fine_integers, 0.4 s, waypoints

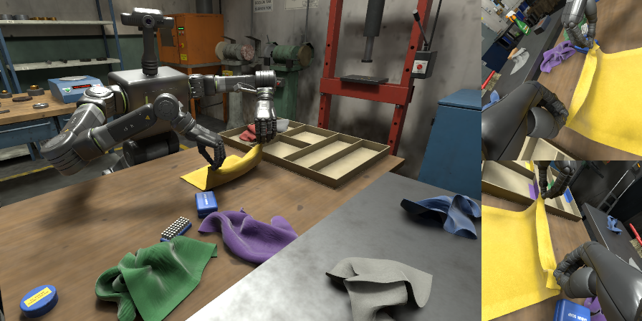R 541 -96 897, 3 4 -100, 64 77 5, 0, tips 17 51 120, 23 56 126, 3 56 126, -13 50 122, -27 52 110. L 548 125 918, 3 -4 -100, -64 77 -5, 0, tips 15 -51 120, 19 -56 125, 4 -54 124, -13 -51 122, -28 -53 109. Base. Camera 1161 -597 1272, -64 65 -42, 72 70 -2
54089,-9562,89708,10602,29392,760,0,1674,5089,12018,2262,5594,12573,315,5612,12588,-1288,5015,12172,-2718,5172,10963,54751,12503,91816,-10563,29383,-686,0,1471,-5060,11989,1948,-5646,12496,353,-5432,12445,-1270,-5128,12193,-2780,-5304,10936,0,0,0

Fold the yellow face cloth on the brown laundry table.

51735,-9575,89533,10630,29424,580,0,1885,6888,11014,1993,3896,11851,434,4642,12096,-1289,5101,12173,-2799,5266,10964,52236,12657,91632,-10601,29448,-632,0,1830,-6757,11074,1973,-4164,11903,428,-4807,12133,-1271,-5165,12195,-2775,-5300,10936,-10,0,1
